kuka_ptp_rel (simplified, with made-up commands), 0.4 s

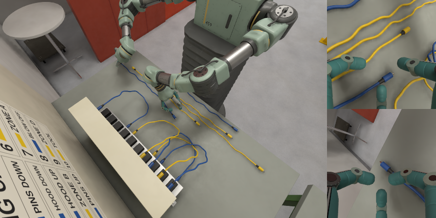R joints 58 56 -83 105 98 -142 19, 419 -474 63, -5 -67 -74, 5 74 -67, 25, tips 0 -20 133, 17 11 132, -18 10 133. L joints 79 -5 -114 75 136 -130 41, 419 53 52, -15 61 -78, 4 79 61, 55, tips 0 36 139, 31 -18 138, -30 -17 137. Torso joints 466. Base. Camera 762 331 839, -31 -36 -88, -71 70 -3

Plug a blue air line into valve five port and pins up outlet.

R: PTP_REL {A1 -0.33, A2 -0.12, A3 0.01, A4 -0.03, A5 -0.58, A6 0.29, A7 -0.32}
R: GRIP(24.6)
L: PTP_REL {A1 0.32, A2 -2.89, A3 -2.10, A4 1.86, A5 -5.92, A6 -1.37, A7 0.11}
L: GRIP(32.5)
L: SET_thumb({thumb_x 0.0, thumb_y -6.5, thumb_z -1.8})
L: SET_index({index_x -8.6, index_y 5.0, index_z -2.2})
L: SET_middle({middle_x 7.4, middle_y 4.0, middle_z -1.4})
